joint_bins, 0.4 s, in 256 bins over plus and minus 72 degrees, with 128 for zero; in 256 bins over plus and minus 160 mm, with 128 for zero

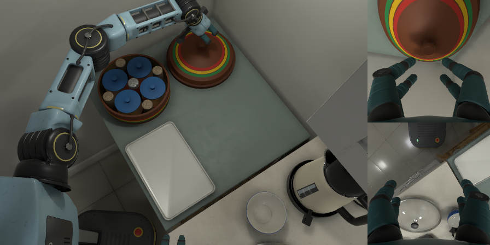R joints 72 11 -66 111 80 -115 3, 348 16 1099, 0 0 -100, 0 100 0, 112, tips 19 -66 131, 19 66 131, -19 66 131, -19 -66 131. L joints 28 87 -36 53 -94 57 106, 399 777 1007, 28 32 -91, -75 66 0, 46, tips 18 31 131, 19 -31 131, -19 -31 131, -19 31 131. Torso joints 781. Base. Camera 372 61 1898, -2 38 -93, 100 6 0

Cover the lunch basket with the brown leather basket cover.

128 128 128 128 128 128 128 255 128 128 128 128 128 128 128 128 128 128 128 128 131 117 128 116 123 124 122 104 128 128 128 128 128 128 128 128 128 128 128 128 128 128 128 128
